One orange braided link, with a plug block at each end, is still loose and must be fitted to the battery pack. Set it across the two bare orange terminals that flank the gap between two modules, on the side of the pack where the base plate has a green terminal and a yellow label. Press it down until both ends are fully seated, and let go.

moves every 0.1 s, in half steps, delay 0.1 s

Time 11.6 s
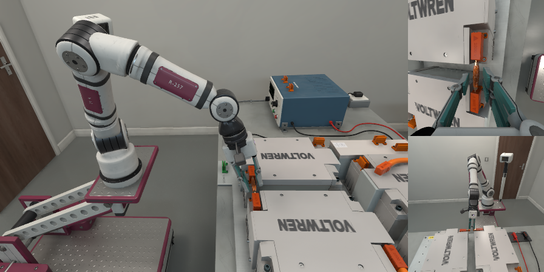C532 R528618375531594488405532505028e430524393

R481446508498500499500
R471426512497500497500e458468552
R466420514495500490516
R462426519491500482500e444458602
R460436521489500482530e457460642
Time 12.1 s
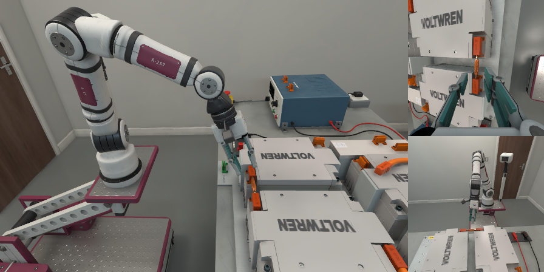C532 R522602378536592485407537504043e421517404

R467450519488500484500
R472458514490502484500e509490664
R475462511490502484500e511502642
R482466511494500487500e508508601
R490482505497500495500e513508559
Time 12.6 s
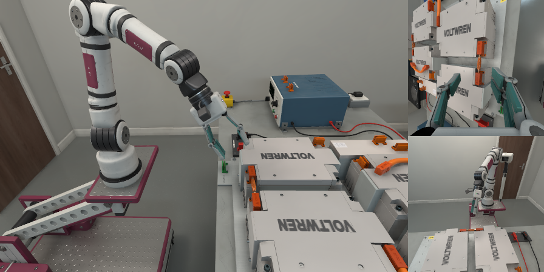C532 R514590383550583475414552501064e417512445

Re523508534
R498496499e526510531
Re529512534
Re530514537
Re534516538
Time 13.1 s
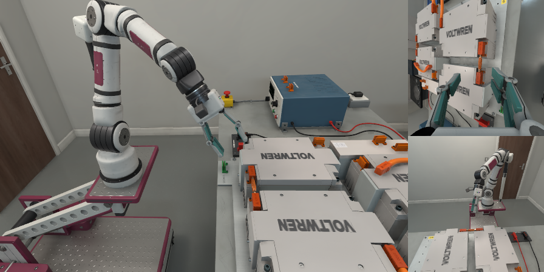C532 R513589383551582475415553501064e422514458

R497498501e538518539
Re542520541
Re544524541
Re546528540
Re549532539
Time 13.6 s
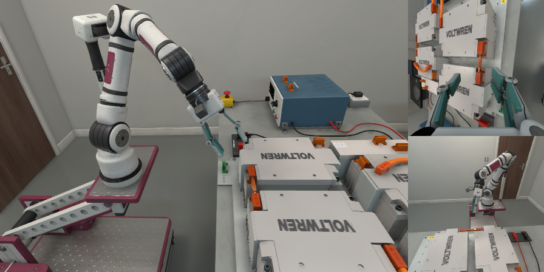C532 R513589383551582475415553501064e433520468

R493490502499500497516e535528536
R486476506494500492500e500514534
R481472507493500489500
R488484505
hold
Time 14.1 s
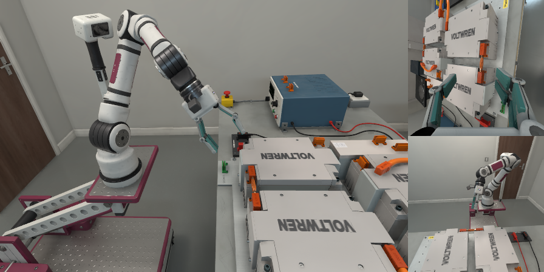C532 R511586384555579472418557499080e437525478

hold
hold
hold
hold
hold
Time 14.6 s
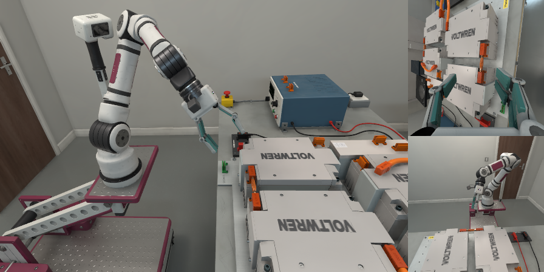C532 R511586384555579472418557499080e437525478

hold
hold
hold
hold
hold
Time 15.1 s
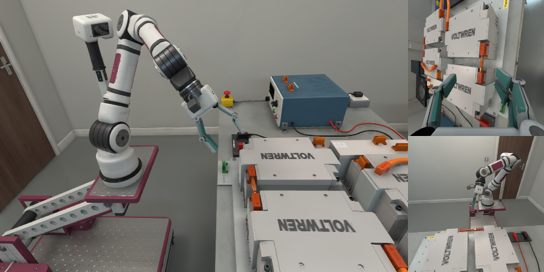C532 R511586384555579472418557499080e437525478

done
